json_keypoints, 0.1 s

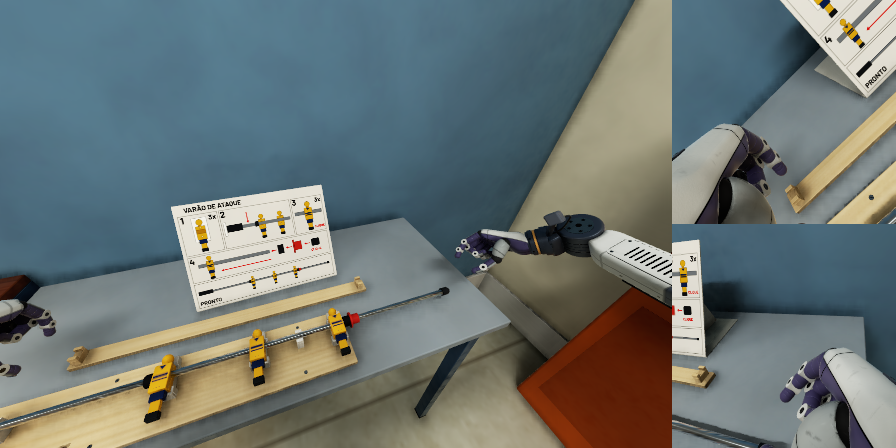R 518 -416 150, -12 69 -72, 99 17 0, 28, tips 15 17 124, 15 76 125, 7 43 74, -9 40 66, -21 39 59. L 401 486 174, 0 0 -100, -100 0 0, 32, tips 15 -14 124, 15 -79 125, 6 -43 74, -10 -41 66, -21 -39 60. Base. Camera 137 -12 572, 81 -11 -57, -13 -99 0
{"right": {"points": [532.1, -497.9, 235.7, 494.3, -419.7, 149.5, 541.3, -411.5, 149.6], "thumb": [15.2, 16.6, 124.0], "index": [15.4, 75.6, 124.9], "middle": [6.5, 43.1, 74.5], "ring": [-9.5, 39.7, 65.8], "little": [-21.2, 39.1, 59.4]}, "left": {"points": [401.1, 485.3, 293.8, 374.5, 485.5, 173.9, 426.8, 485.6, 173.7], "thumb": [15.4, -14.1, 123.9], "index": [15.0, -79.4, 125.2], "middle": [6.0, -43.3, 74.0], "ring": [-9.7, -40.6, 65.6], "little": [-21.3, -39.2, 59.5]}, "base": [0.0, 0.0, 0.000]}

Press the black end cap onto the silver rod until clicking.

{"done": true}
